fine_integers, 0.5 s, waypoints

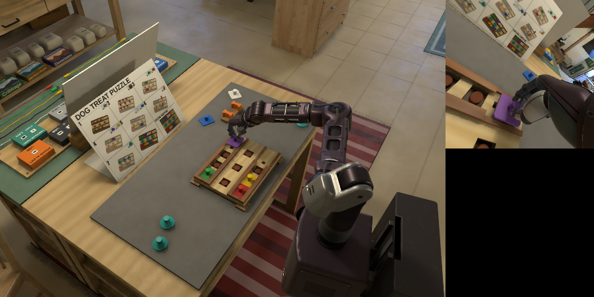R 395 -530 82, 0 0 -100, 90 -44 0, 11, tips 13 27 104, 21 50 106, 5 50 104, -8 35 47, -18 35 43. Base. Camera 115 467 1120, 22 -65 -73, -95 -32 0
39543,-52961,8240,-26642,-16597,22,1054,1254,2684,10417,2055,5038,10575,461,4958,10445,-836,3476,4747,-1807,3469,4304,0,0,0

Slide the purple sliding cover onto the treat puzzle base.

39520,-52913,8565,-26337,-15816,369,0,1492,4014,10005,1887,4073,10242,459,4538,10280,-890,3517,4702,-1760,3390,4356,-1,0,-1
